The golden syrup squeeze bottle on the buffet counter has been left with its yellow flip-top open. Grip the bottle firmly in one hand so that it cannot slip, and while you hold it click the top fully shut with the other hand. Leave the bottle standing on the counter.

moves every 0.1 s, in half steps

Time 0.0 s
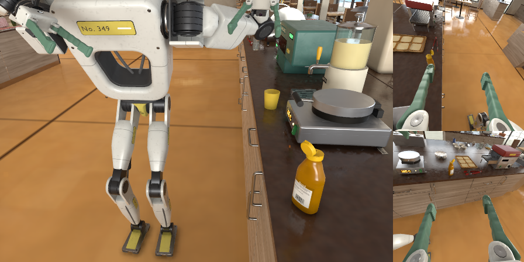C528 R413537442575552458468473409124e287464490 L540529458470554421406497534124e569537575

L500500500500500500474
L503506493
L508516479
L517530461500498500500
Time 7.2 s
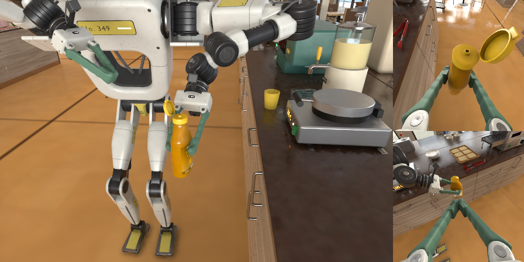C528 R446552418571560464456498410000e318479456 L484593399475561425405500533044e578523477

R551538466507504498500 L409498519499528502500e476496455
R544536474e549526473 L432496515499520502500e481496465
R536532484 L455496511500514500500
R526520488 L476494506
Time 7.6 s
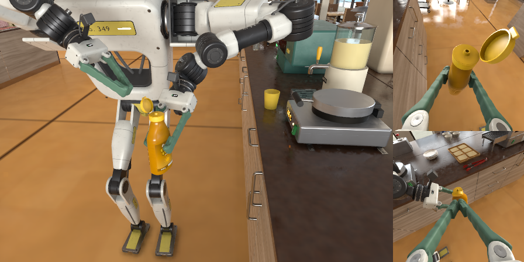C528 R455559413571561464455500411000e329484451 L471593402465561429411501545044e573522468

R513524494
R506506496
hold
hold
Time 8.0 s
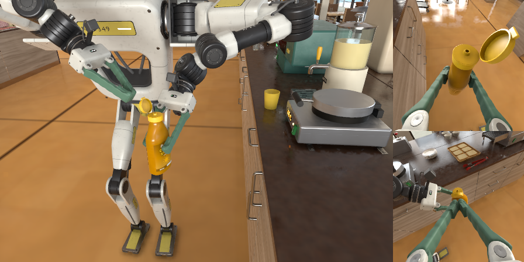C528 R457561412571561464455500411000e331487449 L470593402464561429411500545044e573522468

hold
R500500500
R508502497
R520504493
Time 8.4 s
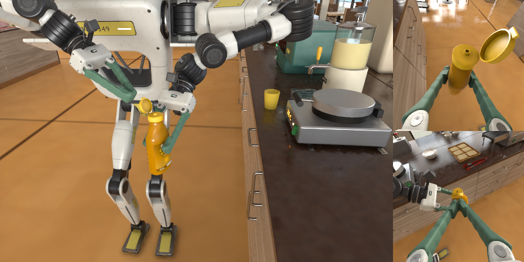C528 R457561412571561464455500411000e331487449 L470593402465561429411500545044e573522468

R531502486
R534498483
R537494482
R535492481
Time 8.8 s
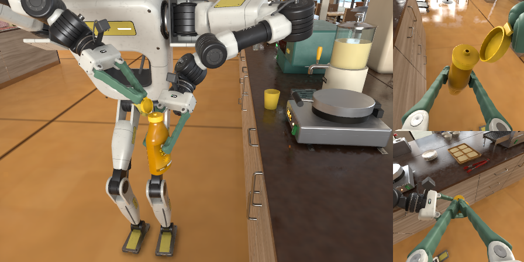C528 R465561408571561464455500411000e338488448 L470593402464561429411500545044e573522468

R536494484e537500497
R537498482e539500498
R534504483
R529510485
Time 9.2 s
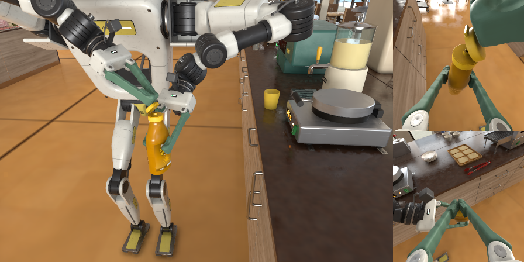C528 R473561404571561464455500411000e346489447 L471593402464561429411500545044e573522468

R524514488
R514518492
R507520498
R503520499
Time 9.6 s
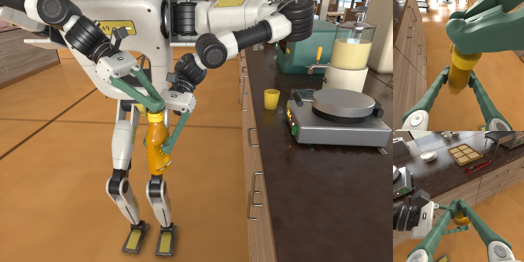C528 R476564403571561464455500411000e350492446 L471593402465561429411500545044e573522468

R500514500
R498510499
hold
hold
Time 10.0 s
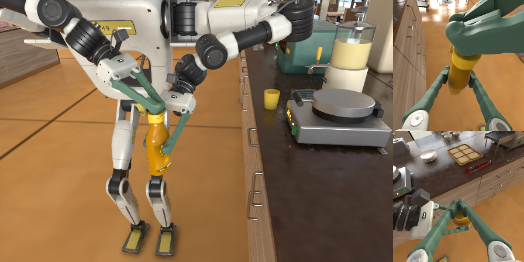C528 R476565403571560464455500411000e350493445 L471594402464561430411500545044e573522468

R495490502
R487472506
R468452516
R449440528e447448523 L504500501
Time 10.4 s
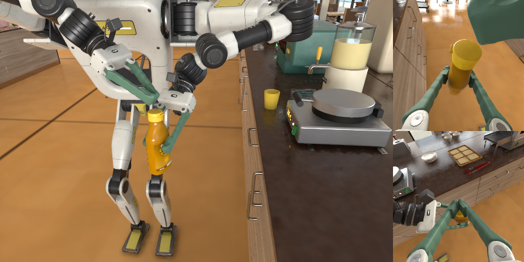C528 R471558405571560464455499411000e347489447 L471593402464561429411500545044e573522468

R433432535 L515500499500496500500
R428430537502500501500 L532500495500490500500
R431432536 L556498489500484500500
R439440531 L577500484500478500500
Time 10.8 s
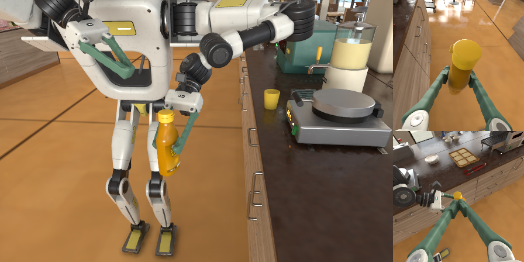C528 R458545411571560464455500411000e331478453 L477593401469561427408500539044e575523473

R457456524 L593500481500474500500
R472472517 L601500481500472500500
R486488508 L604500479500470500500
R496494500 L604500479500470500500
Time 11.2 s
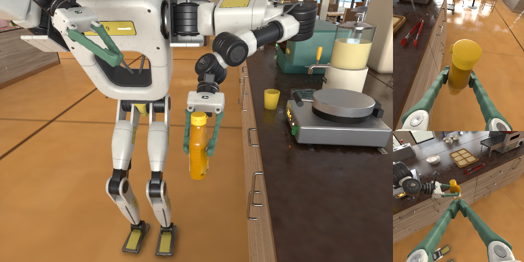C528 R451539415571561464455500411000e323474458 L501593396486561422401500517044e581525485

L604500479501470498500
R500500500 L603498481501470498500
L603498481500470500500
L603498481500470500500
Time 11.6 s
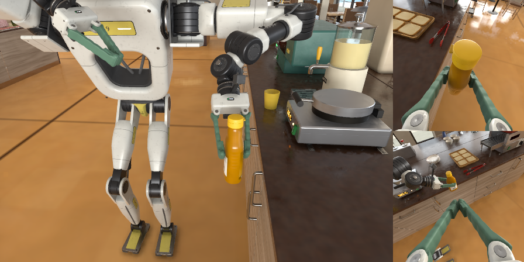C528 R451539415571561464455500411000e323474458 L524593391504561421400500495044e584526493

L603498481500470500500
L601498481498470499500
L601498481499470497500
L603500481501470498500
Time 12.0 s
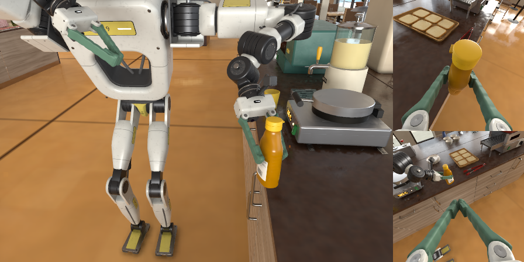C528 R451539415571561464455500411000e323474458 L546593387521561424404500473044e585526497

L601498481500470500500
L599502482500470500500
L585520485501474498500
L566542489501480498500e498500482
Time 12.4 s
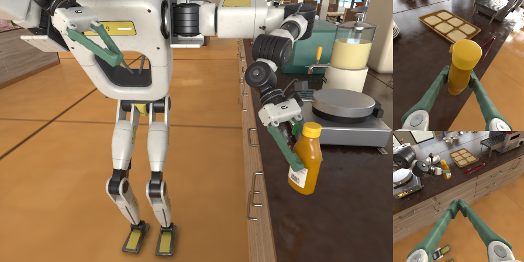C528 R451538415571561464455500411000e323474458 L566597383536562430411500454044e584526496

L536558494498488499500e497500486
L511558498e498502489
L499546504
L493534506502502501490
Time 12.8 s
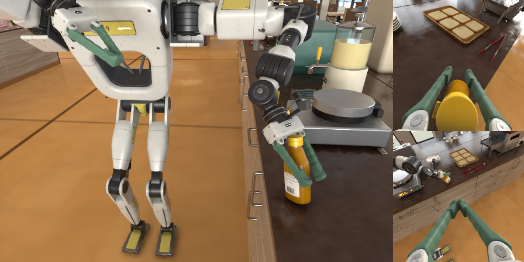C528 R451539415571561464455500411000e324474457 L570607383539561431413500451034e584527493

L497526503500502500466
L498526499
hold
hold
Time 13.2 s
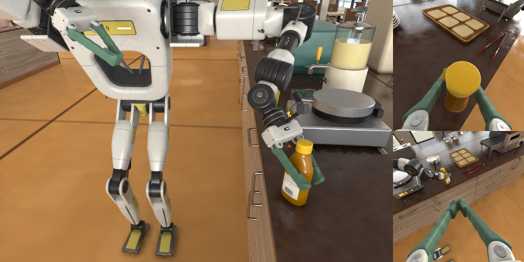C528 R451538416571561464455500411000e324474458 L569609382539560431413500451032e583527492

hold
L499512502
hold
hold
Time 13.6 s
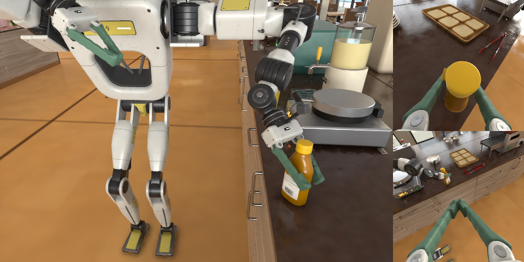C528 R451538415571561464455500411000e324474458 L569609382539561431413500451032e583527492

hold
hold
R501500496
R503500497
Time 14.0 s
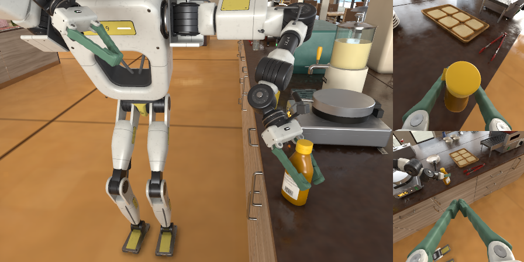C528 R451538415571561464455500411000e323474458 L569609382539561431413500451032e583527492

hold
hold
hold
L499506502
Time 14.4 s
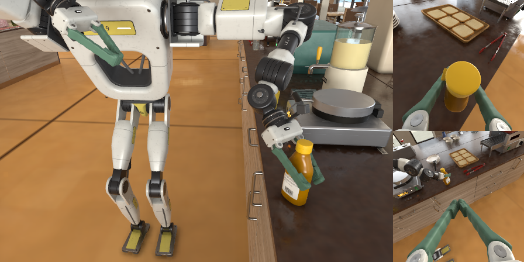C528 R451538415571561464455500411000e324474457 L569609382539561431413500451032e583527492

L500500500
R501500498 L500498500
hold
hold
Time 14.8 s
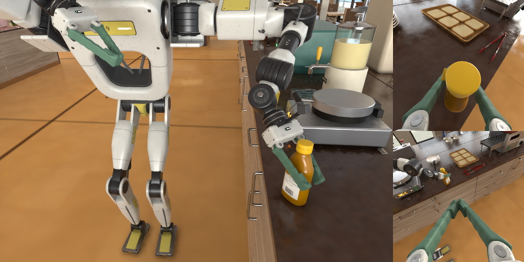C528 R451538415571561464455500411000e324474457 L570609382539561431413500451032e584527493

hold
L500500500502500501540
L500500500502500501540
L500500500500500500540
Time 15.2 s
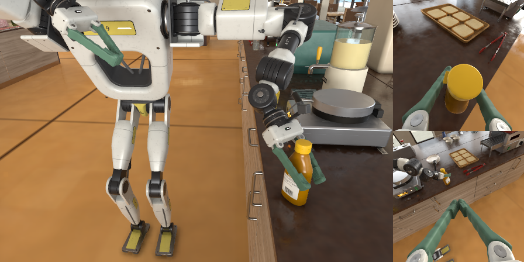C528 R451538415571561464455500411000e324474457 L570609382539561431413500451042e583527492

L499500502500500500540
L499502502500500500540
L500500500500500500531
hold
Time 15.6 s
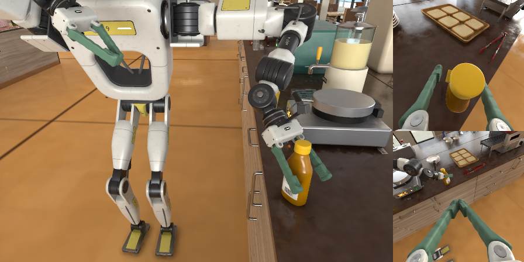C528 R451538415571561464455500411000e324474457 L569609382539561431413500451086e584527493

hold
hold
hold
hold
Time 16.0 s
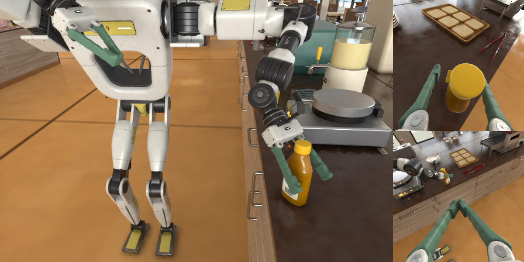C528 R451538415571561464455500411000e324474457 L569609382539561431413500451093e584527493

hold
R500500500500500500540 L494494511
R500500500500500500540 L486486525
R500500500500500500540 L478474541
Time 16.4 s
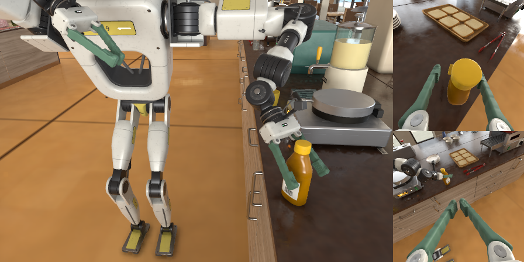C528 R451538415571561464455500411013e324474457 L568607386539561431413500451093e584527494

R499500502500500500540 L469466553
R499500502500500500540 L467456565500504500500
R500500500500500500540 L468446567502508501500
R500500500500500500540 L478434564502516501500
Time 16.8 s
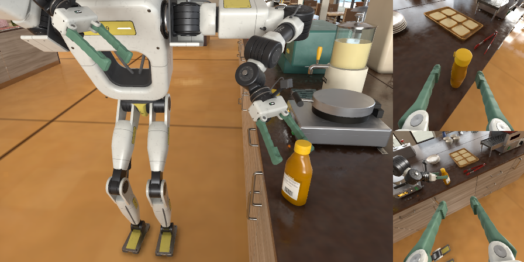C528 R451538415571561464455500411070e324475457 L560596400535561429410500456093e586528505

R500500500500500500530 L489426558500524500500e507528616
Re503494503 L494428549500526500500e498536613
L497438542500524500500
L496452528500518500500
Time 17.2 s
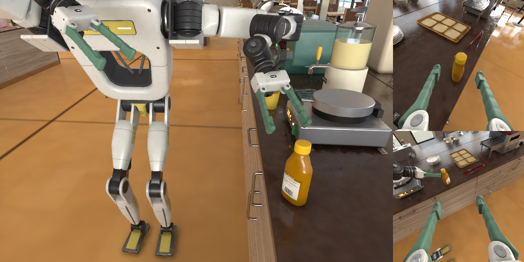C528 R451538415571561464455500411093e324473458 L559582410522561424404500472093e586534528

L497474520502512501500
L498484506
hold
L500500500
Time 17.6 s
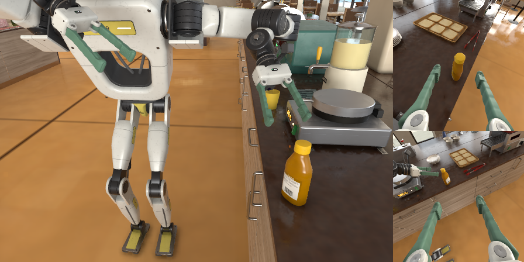C528 R451539415571561464455500411093e324474458 L559579411519561423403500476093e586536533

hold
hold
R500500500 L500500500
hold
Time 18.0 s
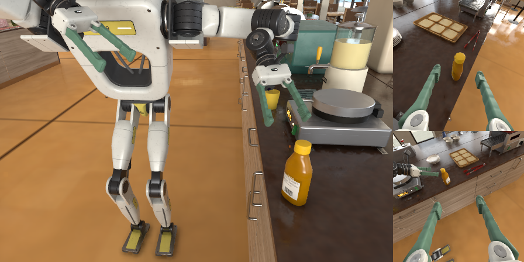C528 R451539415571561464455500411093e324474458 L559579412519561423403500476093e586536533

R499500502
hold
hold
hold
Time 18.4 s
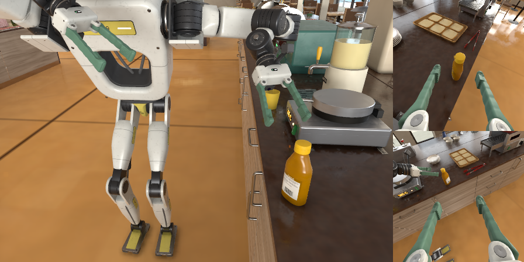C528 R451538415571561464455500411093e324474458 L559579412519561423403500476093e586536533

hold
hold
hold
hold
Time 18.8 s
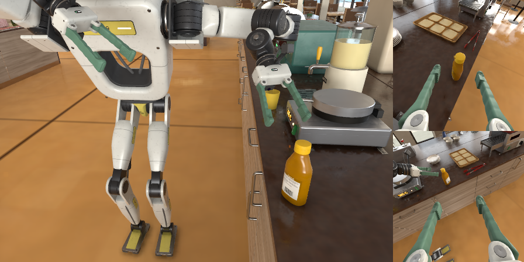C528 R451538415571561464455500411093e324474458 L559579412519561423403500476093e586536533

hold
hold
hold
hold
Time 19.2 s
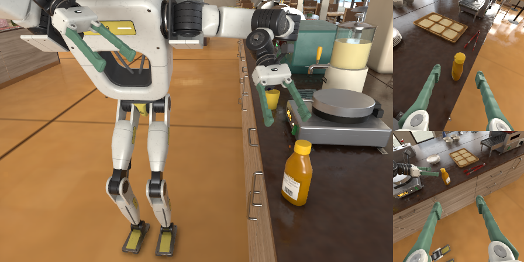C528 R451538415571561464455500411093e324474458 L559579412519561423403500476093e586536533

hold
hold
hold
hold
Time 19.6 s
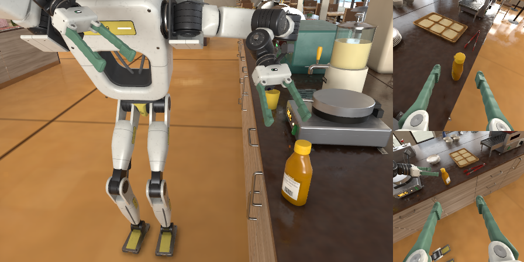C528 R451539415571561464455500411093e324474458 L559579412519561423403500476093e586536533

done
